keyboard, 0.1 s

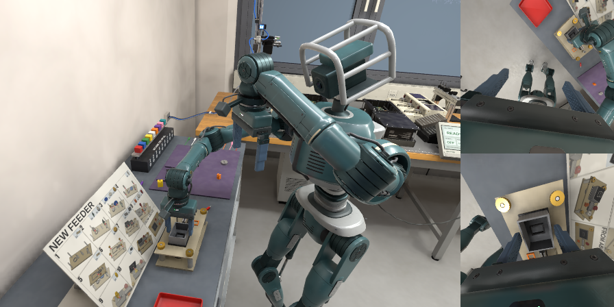R -135 720 750, 0 100 -1, -99 0 14, 66. L 61 348 633, 0 100 0, -42 0 91, 110. Base. Camera 824, 3 48 88, 100 -5 0

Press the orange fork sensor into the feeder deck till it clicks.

R> d2 r10 w8 q1
